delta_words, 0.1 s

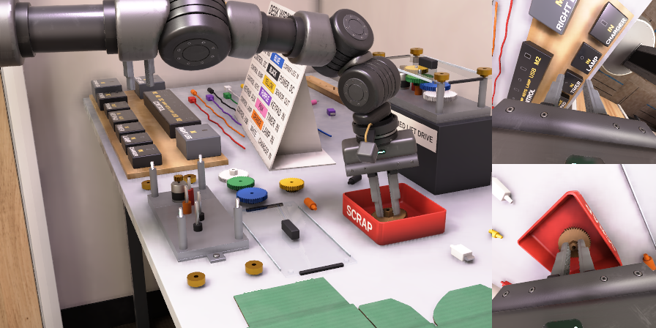R 214 441 969, 17 98 1, -98 17 11, 15. L -240 318 1390, 0 100 0, -81 0 -59, 35. Base. Camera 1272, -1 35 94, 100 3 0

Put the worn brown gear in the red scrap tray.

R away 1 open 15 L right 0 B500500500
